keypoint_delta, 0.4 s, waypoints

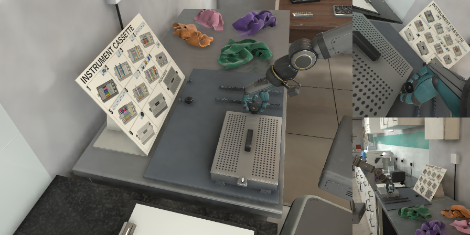R 177 580 657, 0 100 0, -95 0 30, 18, tips 12 17 105, 13 59 106, 6 38 59. Base. Camera 642, -7 67 74, 99 11 0

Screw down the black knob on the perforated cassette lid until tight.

R500500500490500503510500497t485508499i515493499m500500500 B500500500
